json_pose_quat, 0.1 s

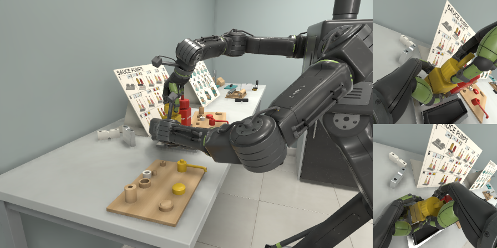R 540 48 147, 0 -1 -100, 69 -73 0, 46, tips 16 17 124, 24 79 125, 6 78 125, -10 42 56, -22 42 51. L 544 56 77, -16 -93 -32, -99 16 3, 51, tips 15 -14 124, 24 -80 126, 6 -80 126, -10 -43 56, -22 -42 51. Base. Camera 232 896 372, 27 -91 -31, -96 -29 0
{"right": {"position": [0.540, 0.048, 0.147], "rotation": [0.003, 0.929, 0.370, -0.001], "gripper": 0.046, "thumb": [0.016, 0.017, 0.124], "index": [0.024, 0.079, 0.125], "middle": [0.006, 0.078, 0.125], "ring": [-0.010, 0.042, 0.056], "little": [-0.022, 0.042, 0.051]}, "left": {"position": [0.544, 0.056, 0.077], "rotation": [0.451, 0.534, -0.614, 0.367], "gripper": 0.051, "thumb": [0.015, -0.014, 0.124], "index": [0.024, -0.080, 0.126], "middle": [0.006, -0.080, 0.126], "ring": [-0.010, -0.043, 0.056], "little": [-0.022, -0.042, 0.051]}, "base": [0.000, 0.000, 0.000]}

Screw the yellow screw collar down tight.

{"right": {"rotation": [0.002, 0.929, 0.371, -0.003], "gripper": 0.044, "thumb": [0.016, 0.016, 0.124], "index": [0.024, 0.080, 0.125], "middle": [0.006, 0.079, 0.125], "ring": [-0.010, 0.043, 0.056], "little": [-0.021, 0.042, 0.052]}, "left": {"rotation": [0.452, 0.534, -0.614, 0.365], "gripper": 0.037, "thumb": [0.017, -0.034, 0.120], "index": [0.022, -0.070, 0.124], "middle": [0.006, -0.068, 0.124], "ring": [-0.011, -0.042, 0.056], "little": [-0.021, -0.042, 0.050]}}
